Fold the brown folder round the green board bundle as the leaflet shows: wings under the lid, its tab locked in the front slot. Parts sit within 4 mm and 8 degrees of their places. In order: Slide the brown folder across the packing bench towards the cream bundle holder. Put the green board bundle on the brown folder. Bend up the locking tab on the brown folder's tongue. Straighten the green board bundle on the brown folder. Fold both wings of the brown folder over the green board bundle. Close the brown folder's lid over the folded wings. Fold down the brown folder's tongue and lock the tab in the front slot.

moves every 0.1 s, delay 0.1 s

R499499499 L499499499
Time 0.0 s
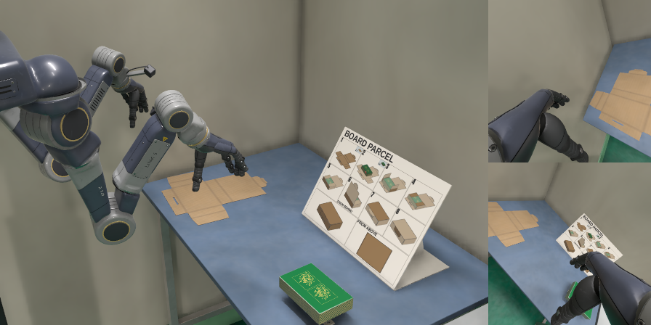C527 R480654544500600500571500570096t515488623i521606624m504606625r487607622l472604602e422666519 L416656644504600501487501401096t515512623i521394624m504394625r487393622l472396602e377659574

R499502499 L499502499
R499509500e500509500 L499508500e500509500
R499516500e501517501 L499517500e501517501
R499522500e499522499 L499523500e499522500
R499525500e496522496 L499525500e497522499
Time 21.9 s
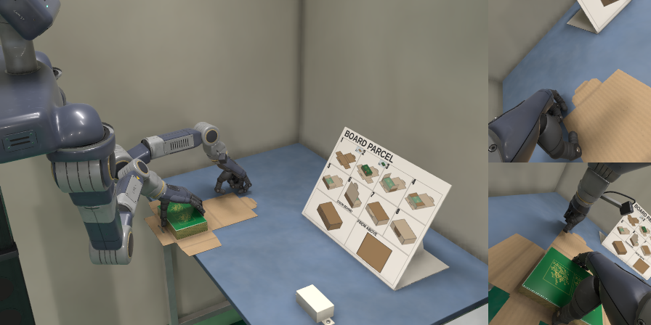C527 R446727617507599508587490548096t515491623i520605623m504603626r487603622l472605601e419685520 L483732655481598493409479465028t516483606i516424607m506456574r490460566l478461560e403678609

L498501498
L496500497
L496500496
L496500497
L497500497i500499501
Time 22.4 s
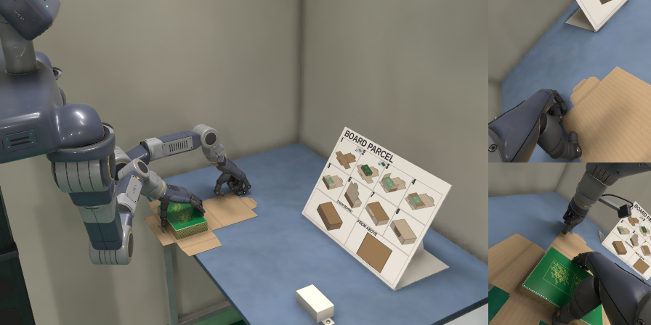C527 R446727617507599508587490548096t515491623i520605623m504603626r487603622l472605601e419685520 L482733655481598493408480465028t516483606i516424607m506456574r490460566l478461560e402679609

L497500497
hold
L497501497
L497501497
L497500497
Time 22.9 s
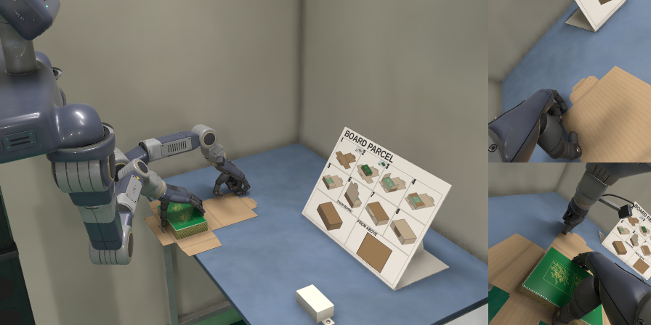C527 R446727617507599508587490548096t515491623i520605623m504603626r487603622l472605601e419685520 L481733654481598493408480465028t516483606i516423607m506456574r490460566l478461560e401679608

L497499497i500501501
hold
L498497498
L498495498
L499493498
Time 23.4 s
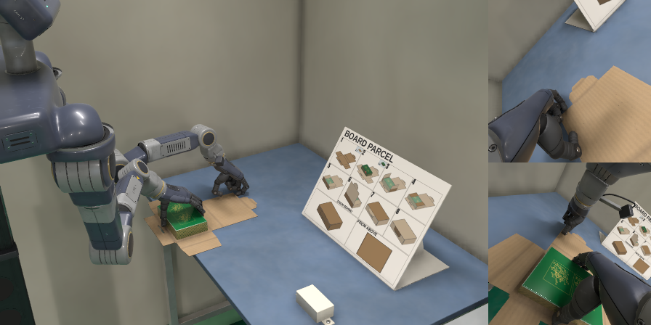C527 R446727617507599508587490548096t514491623i520605623m504603626r487603622l472605601e419685520 L480732654481598493409479465028t516483606i516422609m506456574r490460566l478461560e400680608

L499492498i500502499
L498490498i500503499
L498488498
L497486497
L496484496i501503499
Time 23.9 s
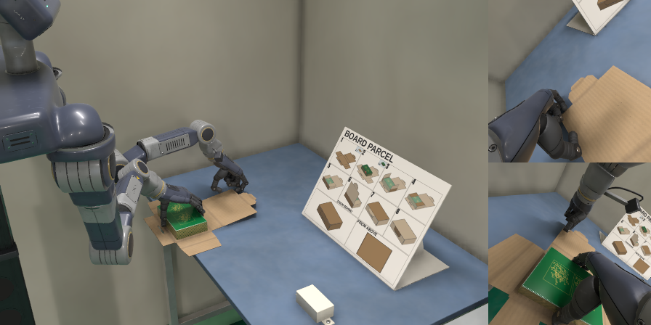C527 R446727617507599508587490548096t514491623i520605623m504603626r487603622l472605601e419685520 L480727654481598493409480465028t516483606i516423608m506456574r490460566l478461560e400680608

L494482495
L493480495i501503498
L491480494i500503499
Rt499525504i501489503m501488501r500492502 L489480492i500503499
L487480491
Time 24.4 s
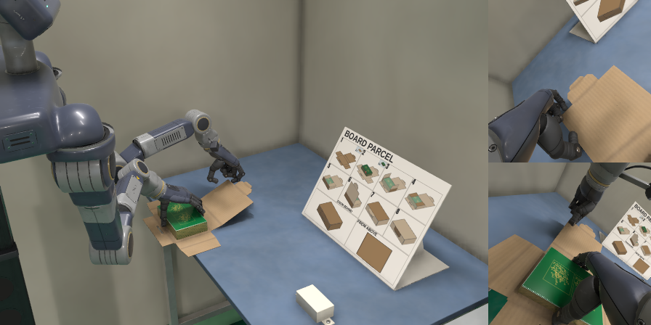C527 R446727617507599508587490548096t514490623i520605623m504603626r487603622l472605601e419685520 L476717652481598493409480465028t516483606i516424607m506456574r490460566l478461560e398681607

L486480490
L484482489
R500499499t499519503i500492502m500492500r500495501 L484485489i500502500
R500498499t500506502i500497501m500497500r500498500 L491486493
Rt500499500i500501500m500501500r500501500l500501500 L499487498
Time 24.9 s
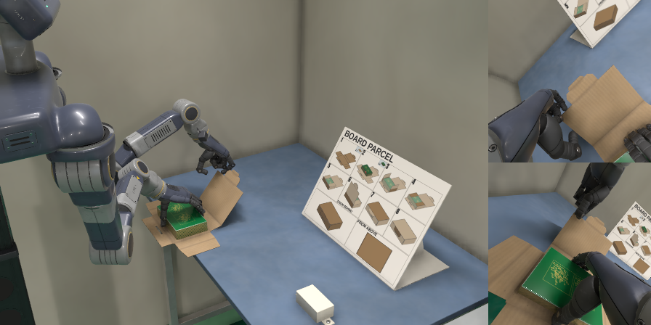C527 R446727617507599508587490548096t514489623i521605623m504603627r487603623l472605601e419685520 L468708647481598493409480465027t516483606i516425607m506456574r490460566l478461560e395683605

Rt500499500i500502499m500502499r500502499l500502498 L504487503i500501501
Rt501500500i500503498m500503498r500503499l500503498 L506490504i500499501
Rt500499500i500504497m500504498r500504498l500505497 L509494503
R500498498t500491495i500512493m500511494r500511494l500509493 L511498502499500501500i500498500
R500487498t499488492r500509495l500506495 L513499501
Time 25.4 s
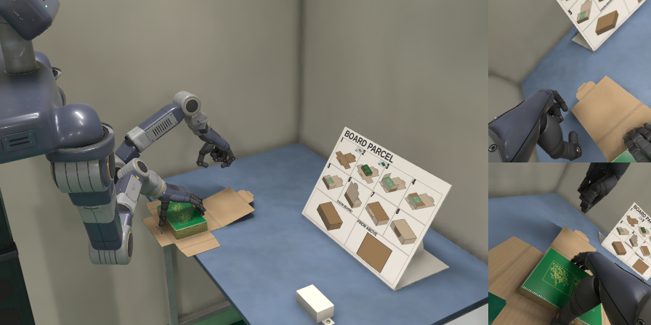C527 R446727617507599508587489548096t515483621i521610621m504607624r487608621l472611597e419685520 L472703649480598493409479465027t516483606i516425608m506456574r490460566l478461560e399680608

R502475498t500496497i500503499m500504498r500504498l499500500 L513500500498501500500
R512468494499500500500t503503501i500497503l499499501 L513500499
R523467489498498499500t501503501i500498502m500497502r500497502l500496503 L513499499499500500500
R531475487496493497500t500504502i500495503l500497502 L513500499499501500500
R535487487493488496500t499504502i500494503m500497502r500497502l500497502 L513500499498501500500
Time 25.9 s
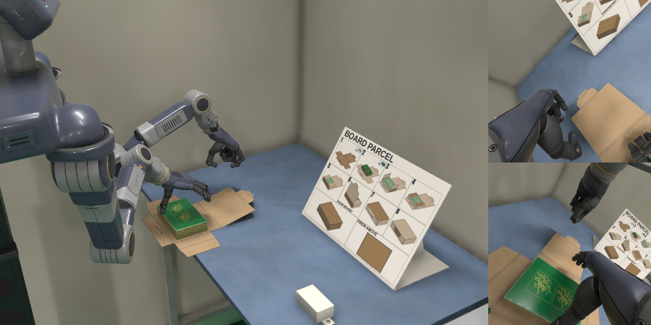C527 R453712614508599507585489551096t516478618i521615619m504613622r487613618l472609599e422685520 L479704649479597490409477467028t516483606i516424608m506456574r490460566l478461560e405676611

R532493489491485495500i500495503 L512501499
R527495492491485494500t500503502i500497502m500497502r500498501l499500500 L512501499499500500500
R524496494492485494500t500503501i500499500m500499500 L512502498498501500500
R523496495492485494500t500509503i500496502m500497501r500498501 L512503498
R522497495492484494500t500502500i500499500m500499500 L511505498499500500500
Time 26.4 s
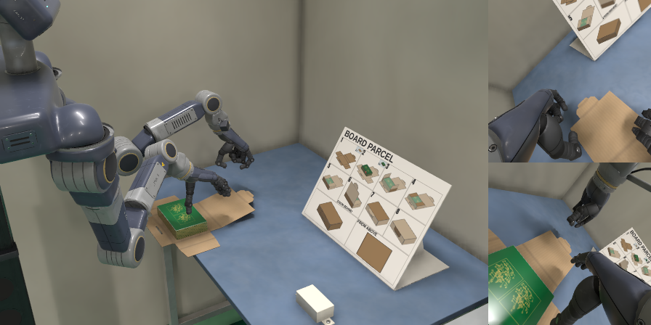C527 R469709609518598494567493574096t515484621i521609622m504609624r487610620l472605602e427686520 L486705649478597486408475469028t516483606i516424608m506456574r490460566l478461560e410672613

R522498495492484494500t500504501i500497501m500498500l500501499 L510507498499500500500
R522499495493484494500t500498500i500500501m500499500 L510507498499501500500
R522499495494484495500t500499500i500499500r500499500 L509508498499501500500
R524500495494484495500t500507502i500496502m500498501e507499501 L508509498499500500500
R525501496495483495500t500515503i500492502m500496501 L508509499499500500500
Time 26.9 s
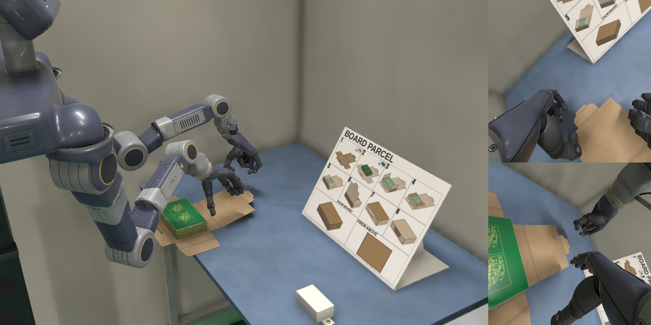C527 R483708606531594487541499591096t515487622i521606623m504607624r487608621l473603603e432685520 L492710648477596484408473471028t516483606i516424608m506456574r490460566l478461560e413669613

R524503496497483495500t500512502 L507509498
R523504496498483494500t500492499i500505499m500502500 L507509498499500500500
R522506497499483493500 L505507498
R521508497501483494500 L503504498
R521509498501482494500 L501502498500501500500
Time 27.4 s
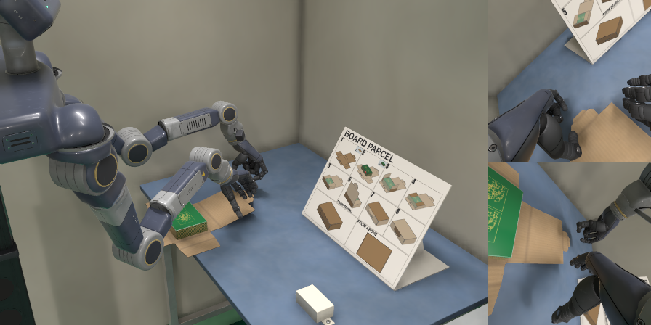C527 R496711605544590494509502600096t515488623i521606624m504607625r487608621l473602603e437685517 L496715648477596482408472471028t516483606i516424608m506456574r490460566l478461560e416666613

R520509499501483494500
R515507499502487496500
R509505499502491497500
R504502499501495498500
hold
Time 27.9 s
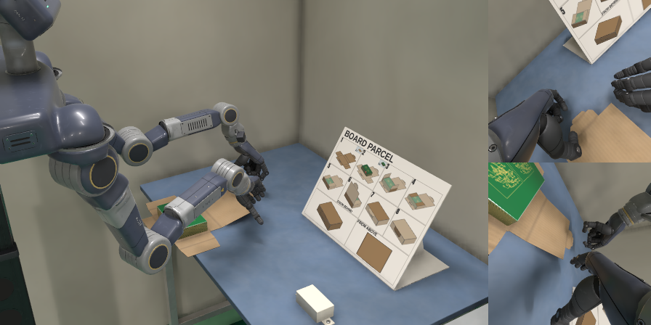C527 R505715605551586508485500599096t515487623i521607624m504607625r487608621l473602603e440685515 L496715647476596483408472472028t516483606i516424608m506456574r490460566l478461560e416666613

hold
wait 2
Rm500499500
Ri498500500m500485500r500492502l499502499
Rt500501500i496499500m501453486r500461497l501482505
Ri495498500m502442462r502437471l505449496
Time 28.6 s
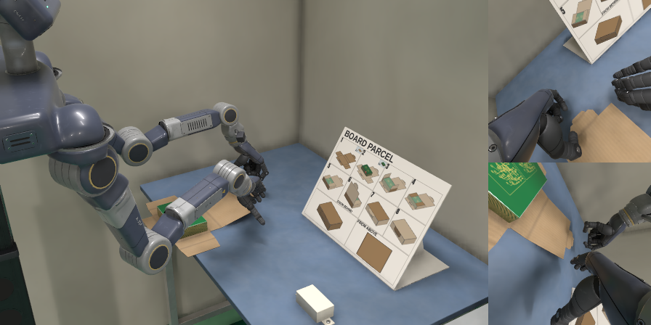C527 R505715605551586508484500599093t515487623i519607624m504584623r487592622l473598605e440685515 L496715647476596482408472472028t516483606i516424608m506456574r490460566l478461560e416666613

Rm502460454r503448450l506439470
Rm502485467r502477454l504462454
Rr501496476l501490467
Rl500501486
Rr500500498l501500495
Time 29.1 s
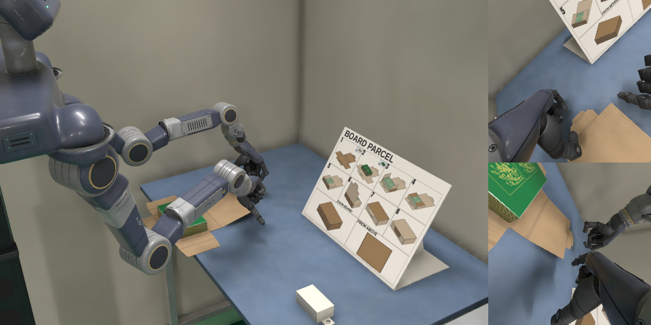C527 R505715605551586508484500599071t515488623i515605624m507543575r490540568l478539563e440685515 L496715647476596482408472472028t516483606i516424608m506456574r490460566l478461560e416666613

Rr500500498l501500496
Rl501500498
Rl500500499
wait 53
L497515499500499500500
R499500502500499500500t500510502i500491502 L495530499500498499500
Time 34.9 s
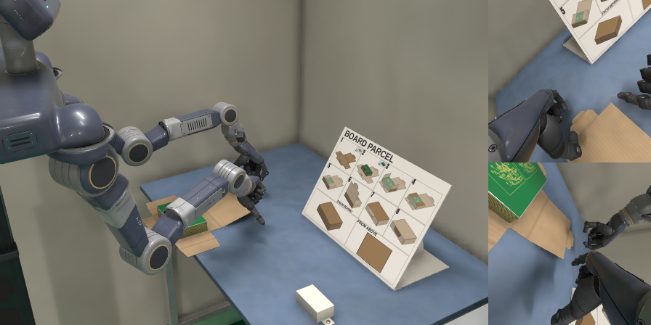C527 R505715605551586508484500599071t515488623i515605624m507543575r490540566l479539560e440685515 L496716648477596483408473472028t516483606i516424608m506456574r490460566l478461560e416666613

R496503515498495498500t500512503i500488503m500500499 L496532499500498499500
R493506530497491495500t500507501i500493501 L498526500
R492509540497490494500t500507501i500493501r500501499 L499519499500500500500
R493511541498491495500t500500499i500501499r500501500 L498512498
R494511531499495497500 L496506497
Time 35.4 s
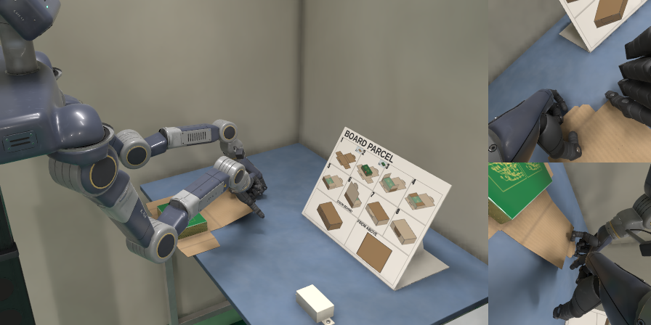C527 R503719619555583511472506596053t515500625i515593626m507543574r490540565l479539560e445679525 L495731647477596481409472470028t516483606i516424608m506456574r490460566l478461560e415668612

R495511518 L494502496
R498510507t500499500 L494499495
R499509500 L495499496
R500510498 L497499497
R500512499
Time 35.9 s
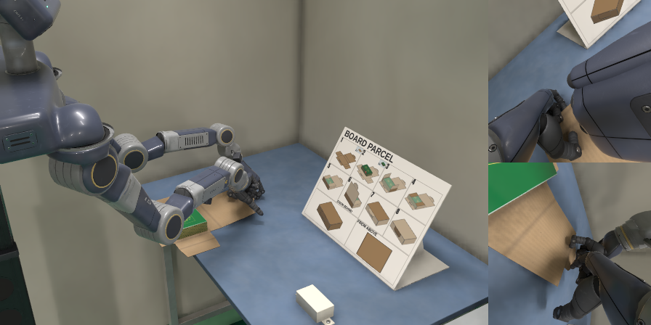C527 R502725626556582512470507595057t515498624i515596625m507543574r490541566l479539560e446676529 L493732646477596482409473470028t516483606i516424608m506456574r490460566l478461560e412671611

R500511499 L499499498
R500510499
R501509499i500501501
R501507499 L499498499i500502499
L497498498i500503499
